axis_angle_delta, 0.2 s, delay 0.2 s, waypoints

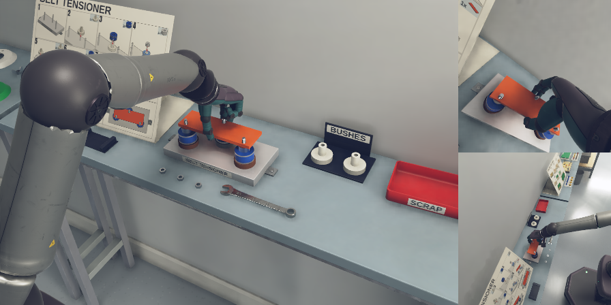R 641 5 961, 0 0 -100, 100 1 0, 53, tips 15 13 124, 24 81 125, 6 81 125, -10 40 64, -21 39 58. Base. Camera -100 -523 1641, 64 43 -64, 52 -85 -6

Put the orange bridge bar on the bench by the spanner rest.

position: 0.0 -0.1 0.6; gripper: 3.8; thumb: 0.3 3.2 -0.8; index: -0.1 -1.7 -0.3; middle: -0.1 -1.7 -0.4; ring: 0.0 0.0 -0.5; little: 0.1 0.0 -0.3
base: 0.0 0.0 0.0
